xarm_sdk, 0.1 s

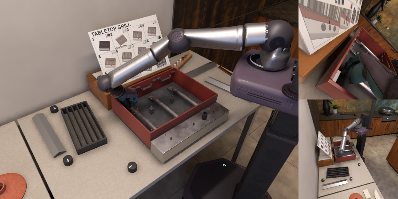R 594 182 60, -3 -5 -100, -29 -96 6, 1, tips 16 41 123, 26 59 126, 7 54 125, -10 43 56, -22 42 51. Base. Camera 57 907 833, 39 -67 -64, -86 -51 1
arm.set_servo_cartesian([593.8, 181.9, 59.6, 176.6, 0.9, -16.8])
arm.set_gripper_position(8)
arm.move_thumb(15.5, 40.6, 122.8)
arm.move_index(25.5, 59.0, 125.8)
arm.move_middle(6.8, 54.1, 124.5)
arm.move_ring(-9.9, 43.2, 56.0)
arm.move_little(-21.9, 42.2, 50.9)
base.move(0.0, 0.0, 0.0)

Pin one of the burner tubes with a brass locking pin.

arm.set_servo_cartesian([595.3, 181.9, 53.4, 176.8, 0.6, -16.8])
arm.set_gripper_position(0)
arm.move_thumb(14.9, 62.7, 112.8)
arm.move_index(21.0, 43.2, 119.6)
arm.move_middle(5.6, 42.7, 118.6)
arm.move_ring(-10.1, 43.1, 55.9)
arm.move_little(-21.5, 42.2, 50.8)
base.move(0.1, 0.2, 0.0)
